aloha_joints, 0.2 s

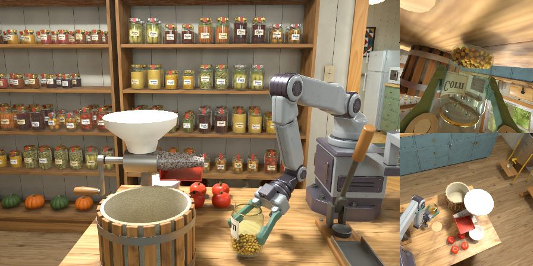R joints -42 72 129 0 -81 0, 346 309 74, 64 58 -50, -67 74 0, 81. Camera 419 1051 487, 6 -97 -22, -100 -6 0
[-0.728, 1.259, 2.256, -0.005, -1.420, -0.004, 0.81]

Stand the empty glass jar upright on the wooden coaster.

[-0.728, 1.249, 2.264, -0.005, -1.418, -0.004, 0.71]
